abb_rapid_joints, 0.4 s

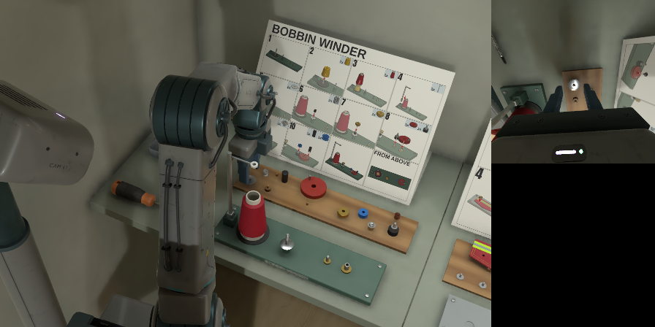R joints -15 15 -13 114 4 51 -81, 487 29 49, 0 0 -100, 99 -16 0, 41. Torso joints 356. Base. Camera -419 -249 1046, 66 21 -72, 31 -95 1
MoveAbsJ [-15.4,15.0,-13.4,114.4,4.5,51.3,-81.3], vmax, fine, tool0;
g_MoveTo 41.0;
Set_torso [355.5];
Set_base [0.0,0.0,0.0];

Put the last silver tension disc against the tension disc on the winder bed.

MoveAbsJ [-15.3,15.6,-13.3,115.1,4.6,49.5,-81.4], vmax, fine, tool0;
g_MoveTo 44.0;
Set_base [-0.2,0.0,0.0];
